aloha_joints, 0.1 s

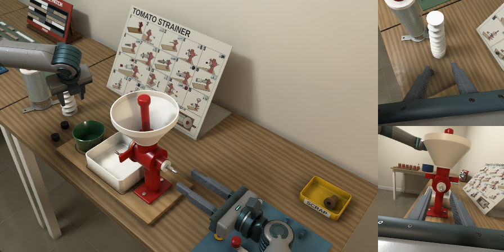R joints 36 43 -46 91 -37 57 -88, 586 -100 156, 0 100 0, 100 0 0, 46. L joints 81 56 -88 108 55 -100 123, 624 454 124, 22 47 -86, 95 -32 6, 55. Torso joints 704. Base. Camera 93 -508 888, 58 49 -65, 65 -76 2
[1.408, 0.980, -1.544, 1.884, 0.963, -1.744, 2.148, 0.43, 0.636, 0.755, -0.802, 1.589, -0.643, 1.003, -1.541, 0.36, 0.704, 0.000, 0.000, 0.000]

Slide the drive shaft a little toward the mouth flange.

[1.407, 1.048, -1.398, 1.848, 1.352, -1.577, 2.105, 0.41, 0.639, 0.757, -0.802, 1.594, -0.643, 1.000, -1.535, 0.36, 0.700, 0.000, 0.000, 0.000]
